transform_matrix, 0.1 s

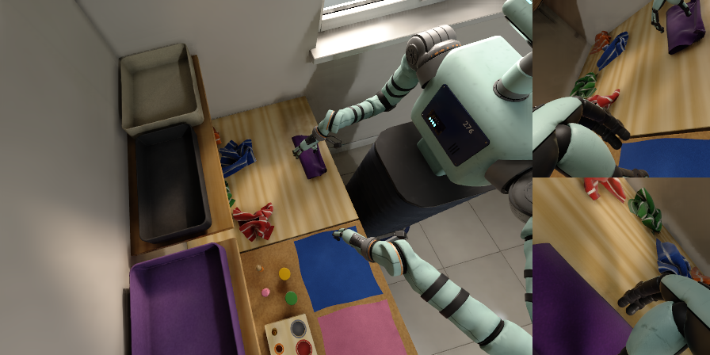R 379 -219 25, -1 0 -100, 100 1 -1, 70, tips 13 -2 104, 18 80 105, 3 81 105. L 388 185 153, 0 0 -100, -63 77 0, 34, tips 13 -16 105, 17 -63 105, 3 -63 105. Base. Camera 618 246 955, -4 -40 -92, -96 25 -7
right matrix: -0.012 1.000 -0.006 0.379 1.000 0.012 -0.002 -0.219 -0.002 -0.006 -1.000 0.025; gripper: 0.070; thumb: 0.013 -0.002 0.104; index: 0.018 0.080 0.105; middle: 0.003 0.081 0.105
left matrix: -0.773 -0.634 -0.003 0.388 -0.634 0.773 0.002 0.185 0.001 0.004 -1.000 0.153; gripper: 0.034; thumb: 0.013 -0.016 0.105; index: 0.017 -0.063 0.105; middle: 0.003 -0.063 0.105
base: 0.000 0.000 0.000

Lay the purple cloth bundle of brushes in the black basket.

right matrix: -0.012 1.000 -0.005 0.379 1.000 0.012 -0.002 -0.220 -0.002 -0.006 -1.000 0.018; index: 0.018 0.081 0.105
left matrix: -0.774 -0.634 -0.004 0.388 -0.634 0.774 0.002 0.185 0.002 0.004 -1.000 0.153; thumb: 0.012 -0.016 0.105
